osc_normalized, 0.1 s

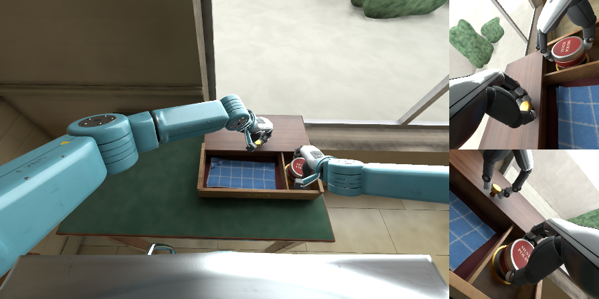R 409 -249 891, 9 0 -100, 100 -2 9, 62, tips 15 8 125, 21 85 126, 4 85 125. L 493 -116 914, 0 0 -100, -56 83 0, 17, tips 15 -30 124, 21 -62 125, 3 -63 125. Base. Head 0 57. Camera 107 0 1458, 55 0 -83, 0 -100 0

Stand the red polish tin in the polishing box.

[0.000, -0.001, -0.014, 0.000, 0.000, 0.000, 0.02, 0.000, 0.000, 0.000, 0.000, 0.000, 0.000, 0.000, 0.000, 0.000, 0.000, 0.000, 0.000, 0.000, 0.000, 0.000, 0.94, 0.000, 0.000, 0.000, 0.000, 0.000, 0.000, 0.000, 0.000, 0.000, 0.000, 0.000, 0.000, 0.000, 0.000]
